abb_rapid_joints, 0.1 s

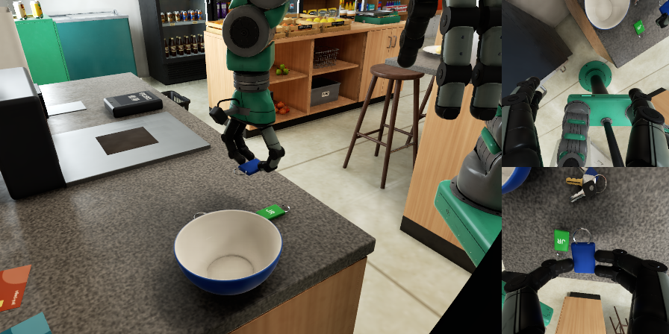R joints 15 6 -23 20 45 27 35, 575 -112 79, -1 2 -100, 73 -69 -2, 26, tips 0 -24 130, 12 19 130, -12 19 130. L joints -9 -1 0 19 0 35 96, 406 158 320, 0 0 -100, -5 -100 0, 126, tips 0 75 145, 12 -74 147, -12 -74 147. Camera 542 475 397, 6 -88 -48, -100 -6 -1
T_ROB_R: MoveAbsJ [15.0,5.9,-22.9,20.2,44.9,26.5,34.9], vmax, fine, tool0;
T_ROB_R: g_MoveTo 26.0;
T_ROB_R: Set_thumb [0.0,-23.7,129.9];
T_ROB_R: Set_index [11.5,19.3,130.2];
T_ROB_R: Set_middle [-11.5,19.4,129.9];
T_ROB_L: MoveAbsJ [-9.2,-1.1,0.2,19.5,-0.4,35.1,96.2], vmax, fine, tool0;
T_ROB_L: g_MoveTo 126.1;
T_ROB_L: Set_thumb [0.0,75.2,145.4];
T_ROB_L: Set_index [11.5,-74.1,146.5];
T_ROB_L: Set_middle [-11.5,-74.1,146.5];

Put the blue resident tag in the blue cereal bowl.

T_ROB_R: MoveAbsJ [15.2,6.0,-22.9,19.2,45.0,27.5,37.3], vmax, fine, tool0;
T_ROB_R: g_MoveTo 11.0;
T_ROB_R: Set_thumb [0.0,-19.9,128.0];
T_ROB_R: Set_index [11.5,17.0,129.3];
T_ROB_R: Set_middle [-11.5,17.0,129.1];
